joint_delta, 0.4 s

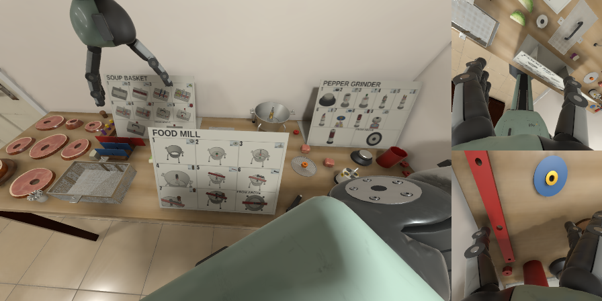R joints 45 121 -101 69 -48 44 -13, 9 -800 30, 6 11 -99, 46 88 12, 126, tips 0 -75 145, 23 103 129, 0 74 146, -23 103 129. L joints 148 -6 -127 67 -83 68 -123, 519 -2 394, 0 0 -100, 0 -100 0, 126, tips 0 76 145, 23 -74 147, 0 -74 147, -23 -74 147. Torso joints 706. Base. Camera 121 -39 568, 57 -29 -77, -45 -89 0

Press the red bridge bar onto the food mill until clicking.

R517535518586494446531500t500500501i500500500m500500500r500500500 B500500500
